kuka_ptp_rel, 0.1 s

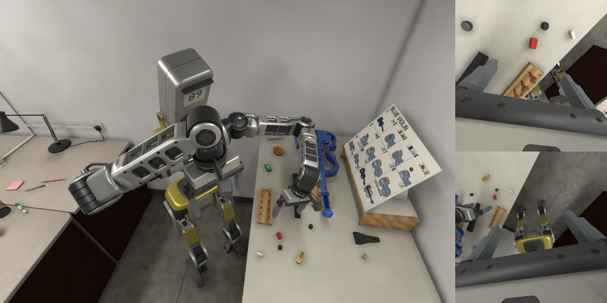R joints 130 18 -86 73 -56 115 -116, 397 -73 495, 0 0 -100, 0 -100 0, 110. L joints 64 64 -69 114 94 -83 32, 376 220 133, -9 -29 -95, -25 -92 30, 110. Torso joints 481. Base. Camera 704 -205 931, -65 37 -66, 56 83 -9

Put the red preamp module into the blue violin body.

R: PTP_REL {A1 0.07, A2 -0.07, A3 0.02, A4 -0.13, A5 0.03, A6 0.08, A7 -0.02}
L: PTP_REL {A1 3.19, A2 -1.63, A3 -4.42, A4 0.44, A5 -1.14, A6 1.42, A7 2.75}
